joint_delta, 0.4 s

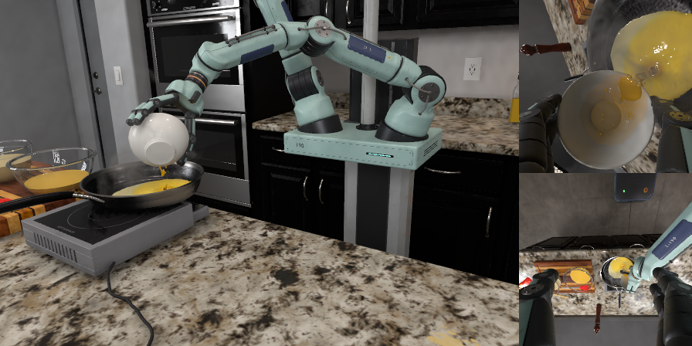R joints -11 10 1 51 -76 136 -135, 521 -356 1511, 24 -2 -97, 9 100 0, 152, tips 0 -92 177, 15 90 178, -15 90 178. L joints -55 76 -46 50 -16 40 24, 835 -202 1141, 76 0 -65, -64 20 -74, 142, tips 0 82 178, 15 -83 179, -15 -82 179. Torso joints 591. Camera 1535 627 1371, -77 -57 -30, -59 81 -4

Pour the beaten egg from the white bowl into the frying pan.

R500499500501500499501500 L481508481515488479511485t500476505i500522504m500521504
